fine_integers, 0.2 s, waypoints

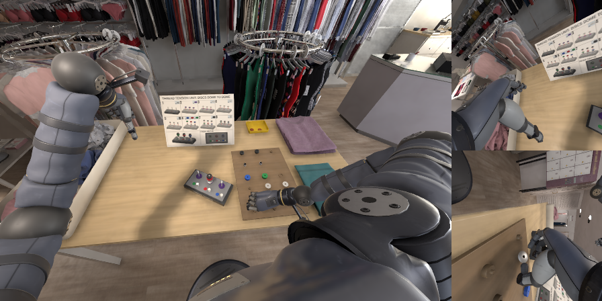R 322 -291 25, 67 2 -74, 0 100 3, 22, tips 17 21 106, 17 72 107, 6 43 74, -10 41 66, -22 39 59. L 609 47 377, 0 0 -100, -100 0 0, 96, tips 15 12 123, 21 -106 124, 4 -106 125, -13 -107 122, -28 -104 102. Base. Camera 120 -38 685, 59 -32 -74, -47 -88 0
32228,-29109,2474,79,24036,355,2156,1664,2104,10596,1699,7195,10708,585,4324,7392,-1018,4056,6565,-2154,3903,5925,60889,4676,37723,22219,-22202,-18,9600,1504,1198,12309,2112,-10565,12424,399,-10619,12530,-1256,-10690,12154,-2814,-10436,10223,0,0,0

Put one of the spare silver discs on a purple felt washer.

32239,-29150,2296,89,24045,337,2282,1669,2107,10576,1662,7359,10751,583,4308,7438,-1019,3961,6605,-2057,3891,5982,60892,4711,37711,22218,-22202,-13,9600,1504,1196,12309,2112,-10564,12424,399,-10617,12530,-1256,-10692,12153,-2814,-10436,10223,87,-2,4
